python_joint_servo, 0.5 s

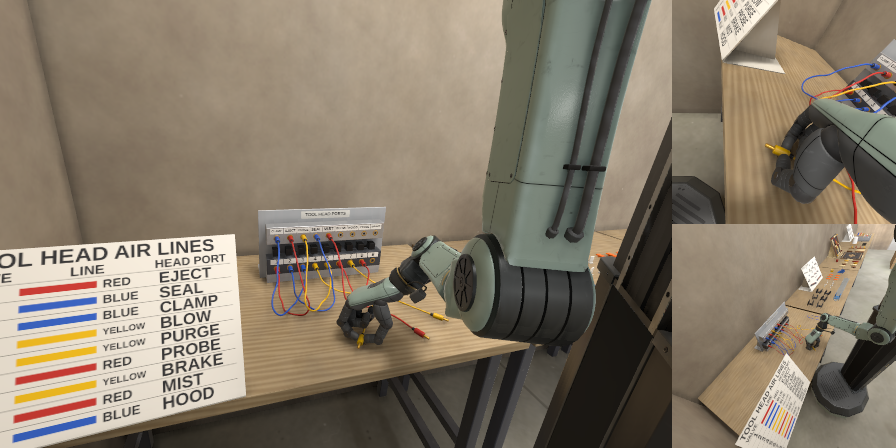R joints 69 -16 93 39 -78 -80, 287 -168 7, -2 16 -99, 100 9 0, 0, tips 23 41 128, 25 69 130, 8 53 81, -13 48 73. Torso joints 831. Base. Camera 103 386 491, 41 -85 -32, -89 -45 6
arm.servo_j([1.207, -0.271, 1.616, 0.678, -1.353, -1.401])
arm.gripper.move(0.000)
arm.move_thumb(0.023, 0.041, 0.128)
arm.move_index(0.025, 0.069, 0.130)
arm.move_middle(0.008, 0.053, 0.081)
arm.move_ring(-0.013, 0.048, 0.073)
torso.move(0.831)
base.move(0.000, 0.000, 0.000)

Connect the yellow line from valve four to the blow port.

arm.servo_j([1.207, -0.291, 1.724, 0.668, -1.422, -1.346])
arm.move_thumb(0.024, 0.046, 0.126)
arm.move_index(0.026, 0.063, 0.128)
arm.move_middle(0.008, 0.054, 0.075)
arm.move_ring(-0.013, 0.050, 0.068)
